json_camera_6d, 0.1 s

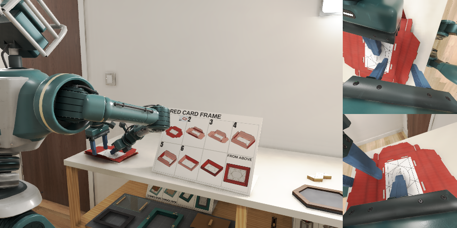R -299 194 1331, -67 52 53, 52 -18 84, 0. L -348 173 1265, 4 95 30, -50 28 -82, 63. Base. Camera 1287, 1 -98 -21
{"right": {"position": [-0.299, 0.194, 1.331], "rotation": [-0.533, -0.834, 0.145, 0.516, -0.185, 0.836], "gripper": 0.000}, "left": {"position": [-0.348, 0.173, 1.265], "rotation": [0.863, 0.118, -0.491, -0.503, 0.279, -0.818], "gripper": 0.063}, "base": [0.000, 0.000, 0.000]}

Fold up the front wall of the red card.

{"right": {"position": [-0.299, 0.207, 1.331], "rotation": [-0.546, -0.822, 0.159, 0.511, -0.177, 0.841], "gripper": 0.000}, "left": {"position": [-0.346, 0.173, 1.270], "rotation": [0.865, 0.116, -0.489, -0.500, 0.291, -0.816], "gripper": 0.062}, "base": [0.000, 0.000, 0.000]}
